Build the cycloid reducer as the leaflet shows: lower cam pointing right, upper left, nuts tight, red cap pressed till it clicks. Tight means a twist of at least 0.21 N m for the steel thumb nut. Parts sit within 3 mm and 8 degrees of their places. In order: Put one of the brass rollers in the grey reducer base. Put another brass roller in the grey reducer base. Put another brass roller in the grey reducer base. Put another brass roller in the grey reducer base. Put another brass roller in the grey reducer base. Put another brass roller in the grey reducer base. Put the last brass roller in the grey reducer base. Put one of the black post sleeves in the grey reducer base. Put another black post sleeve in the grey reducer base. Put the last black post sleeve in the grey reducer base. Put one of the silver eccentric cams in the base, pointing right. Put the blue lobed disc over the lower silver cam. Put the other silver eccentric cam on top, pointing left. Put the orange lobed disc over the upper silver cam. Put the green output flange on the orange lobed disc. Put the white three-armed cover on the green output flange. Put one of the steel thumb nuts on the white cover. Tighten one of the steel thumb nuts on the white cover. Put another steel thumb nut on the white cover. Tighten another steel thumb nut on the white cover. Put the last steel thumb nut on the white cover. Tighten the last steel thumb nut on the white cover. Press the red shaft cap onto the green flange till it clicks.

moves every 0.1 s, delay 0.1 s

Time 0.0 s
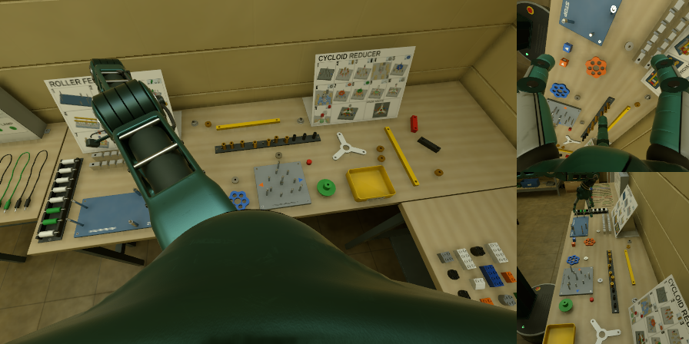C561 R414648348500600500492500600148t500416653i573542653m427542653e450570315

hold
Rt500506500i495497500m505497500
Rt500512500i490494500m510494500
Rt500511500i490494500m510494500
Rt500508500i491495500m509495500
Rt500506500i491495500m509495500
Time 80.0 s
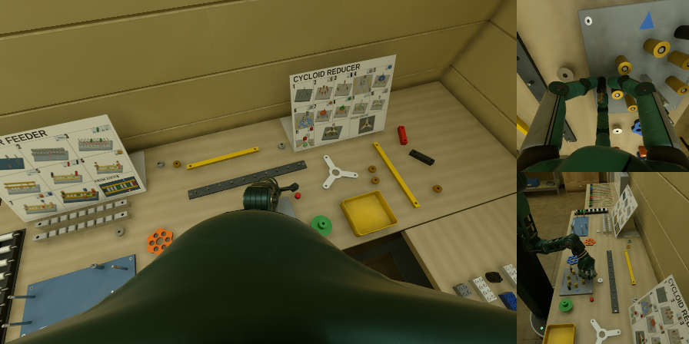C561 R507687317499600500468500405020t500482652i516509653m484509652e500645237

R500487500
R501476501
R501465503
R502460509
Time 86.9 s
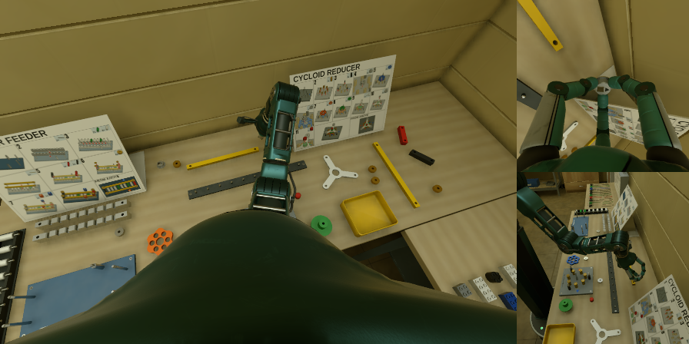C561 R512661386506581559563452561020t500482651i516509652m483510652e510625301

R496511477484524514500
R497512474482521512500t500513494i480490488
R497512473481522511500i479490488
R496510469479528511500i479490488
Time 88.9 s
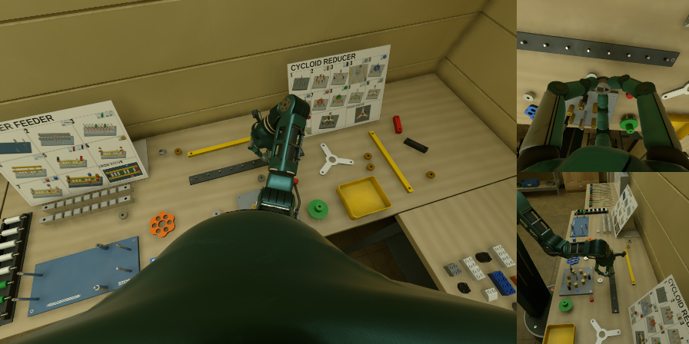C561 R508670360500600500599500488020t500482651i516509652m483510652e511629295

Ri479490488m521489488 B436500500
Ri479490488m521489488 B439500500
Ri479490488m521489487 B446500499
Ri479490488m521489487 B456500500
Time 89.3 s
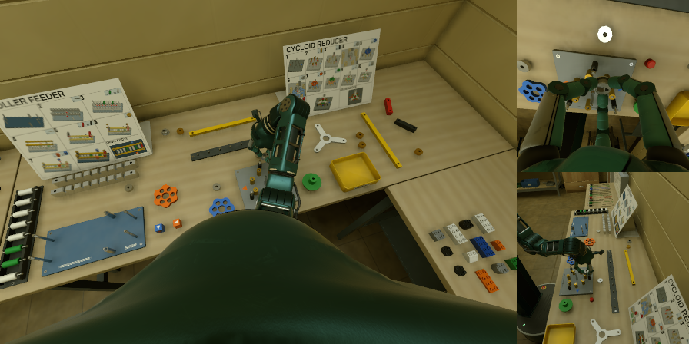C561 R508670360500600500599500488020t500482651i516509652m483510652e511629296

Ri479490488m521489487 B468500500
Ri479490488m521489487 B481500500
Ri479490488m521489487
Ri479490488m521489487
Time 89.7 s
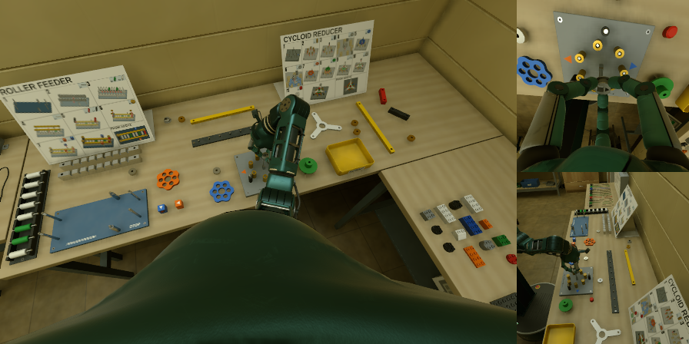C561 R508669360500600501599500488020t500482651i516509652m483510652e511629297

Ri479490488m521489487
Ri479490488m521489487
Ri479490488m521489487
Ri479490488m521489487
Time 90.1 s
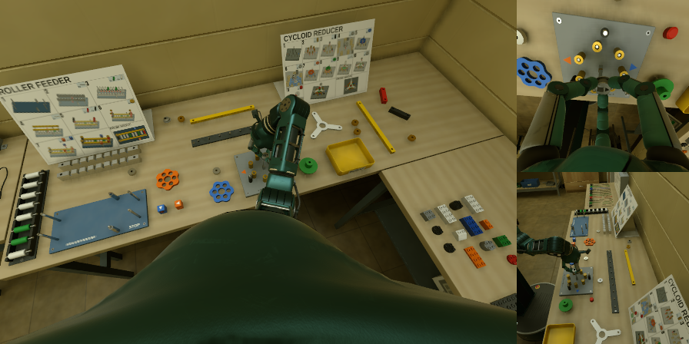C562 R508670360500600500599500488020t500482651i516509652m483510652e512629295

Ri479490488m521489487
Ri479490488m521489487
Ri479491488m521489487
Ri479491488m521489487
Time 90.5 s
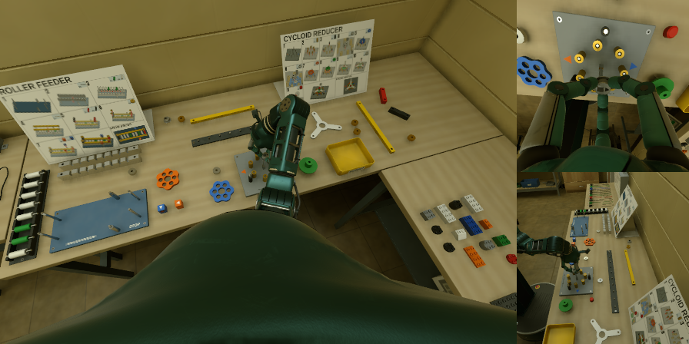C561 R508670360500600500599500488020t500482651i516509652m483510652e511629296

Ri479491488m521489487
R500504500500502500500i479491488m521489487
R500510501500503500500i479491488m521489487
R500513501500503500500i479491488m521489487
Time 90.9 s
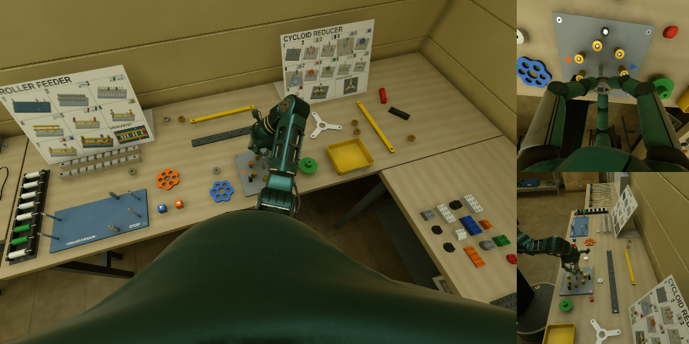C561 R508670360500600500599500487020t500482651i516509652m483510652e511629296

R500513500i479491488m521489487
R500516500i479491487m521489487
R500520500i479491487m521489487
R500521500i479491488m521489487
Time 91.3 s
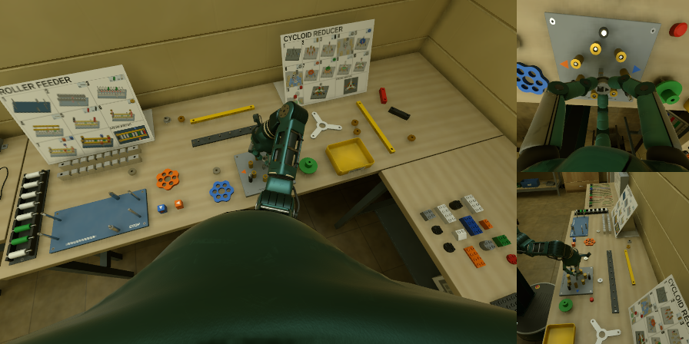C561 R508676360500600500599500485020t500482651i516509652m483510652e511630294

R499519500i479491488m521489487
R500515500i479491488m521489487
R500512500i479491488m522489487
R500507500i479491488m522489487
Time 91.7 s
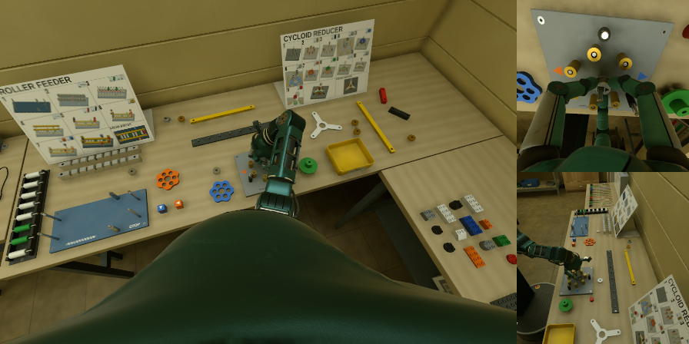C561 R508684360500600500599500485020t500482651i516509652m483510652e511631293

Ri479491488m521489487
Ri479491488m521489487
Ri479491488m522489487
R500500500t500511495i482492490m519491489
R500505500t500505498i492497496m508496496
R500511500t500499500i501500500m499500500
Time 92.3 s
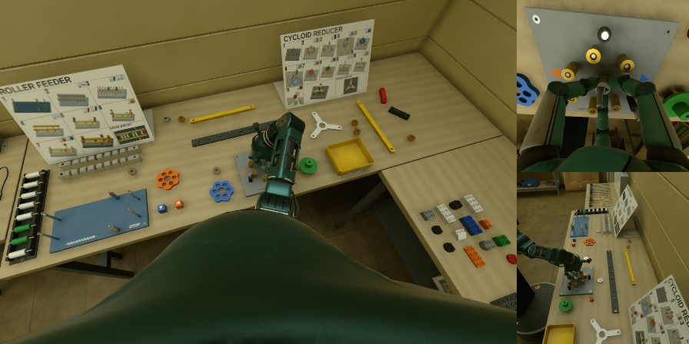C561 R508686360500600500599500485020t500482651i516509652m483510652e511631293

R500510500t500499500
R500504500t500498500i501501500m499501500
Rt500498500i502501500m498501500
hold
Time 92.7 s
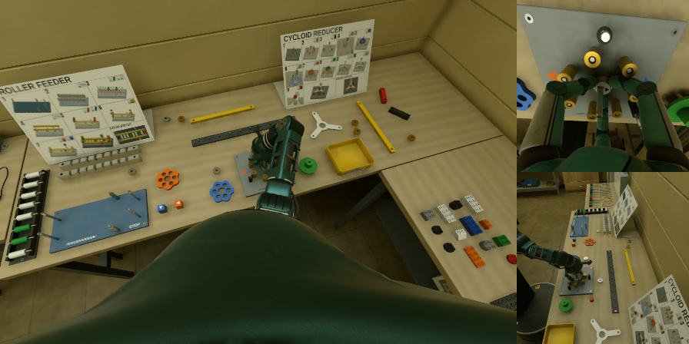C561 R508690360500600500599500485025t500480652i517510652m481511652e511631293

hold
R500487500
R500473500
R500462500t500499500i501501500
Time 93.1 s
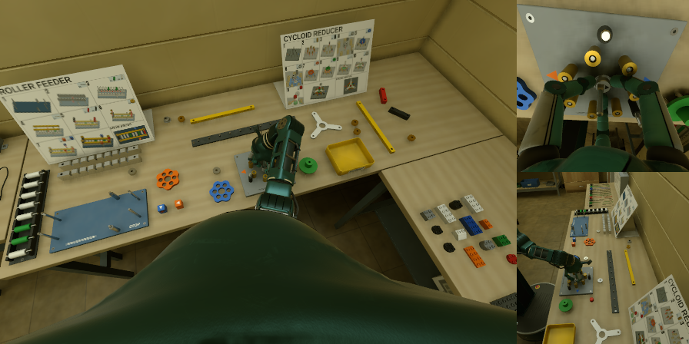C561 R508688360500600500599500485028t500479652i519511652m480512652e511631293

R497458498t500498500
R481466489500498500500
R462478478499494500500t500497500i503502500m498501500
R449490471499492500500t500497500
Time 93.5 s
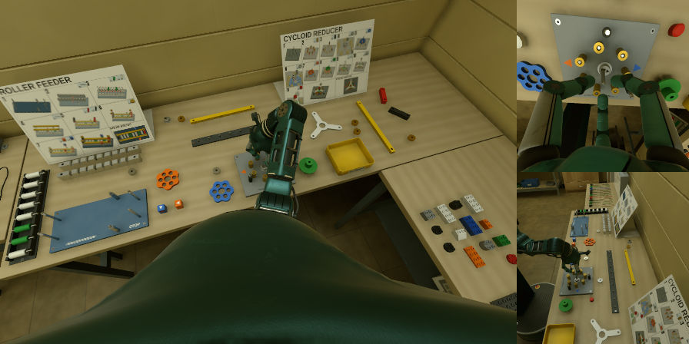C561 R505672358500600501599500486030t500477652i520511652m480512652e509631293

R445496469499491500500m498501500
R444503468499491500500
R446508469500491501500
R452519473500491501500
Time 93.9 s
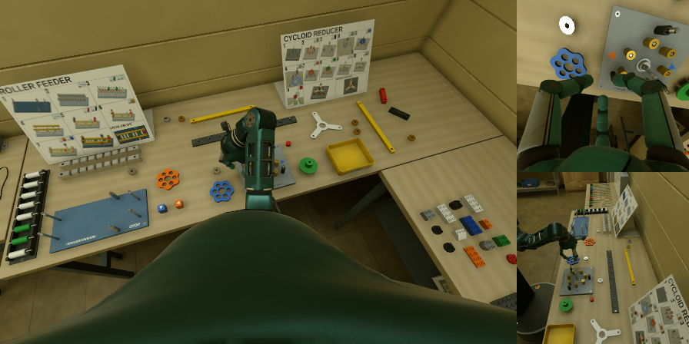C561 R483669346501600500600499498035t500474652i523513653m478513652e500637285

R461528478499492501500
R476528486499494501500
R490522494500496501500
R498514499
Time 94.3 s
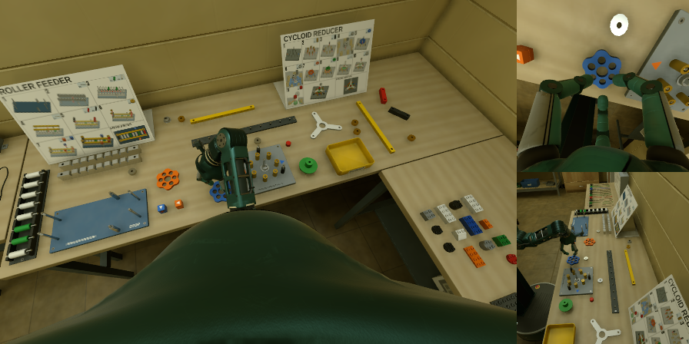C561 R466679336501600500600499510036t500474652i523513653m478513652e495640276

R500507500
R500502500500500500500
hold
hold
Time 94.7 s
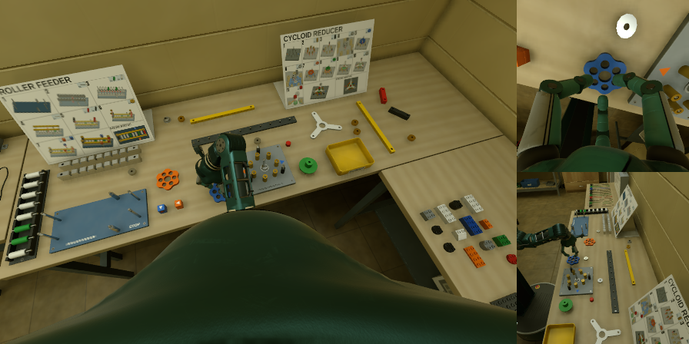C561 R465683336500600500599500511036t500474652i523513653m478513652e495641275

R500500500
hold
hold
R503512499
R505524499
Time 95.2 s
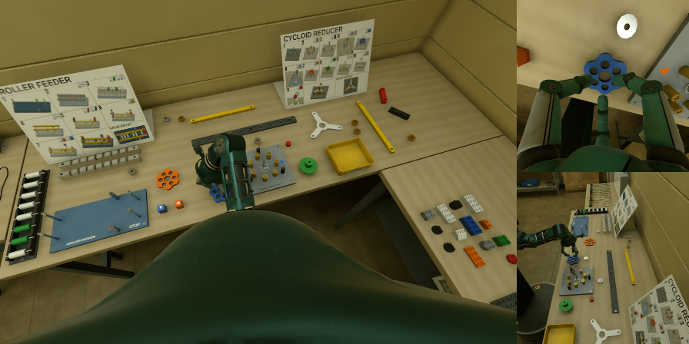C561 R465683336500600500599500511036t500474652i523513653m478513652e495641275

R504527499
R502521500
R501513500
hold
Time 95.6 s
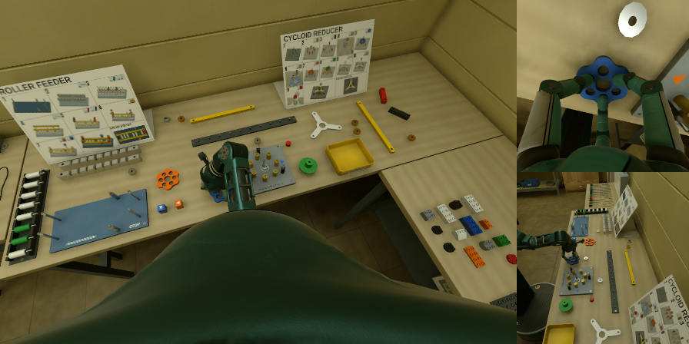C561 R467693336500600500599500511035t500474652i523513652m478513652e496641273

hold
Rt500501501i498499501m501499501
Rt500503501i496498501m503498501
R500501500t500504500i501500500m499500500
Rt500504498i494497497m505497497
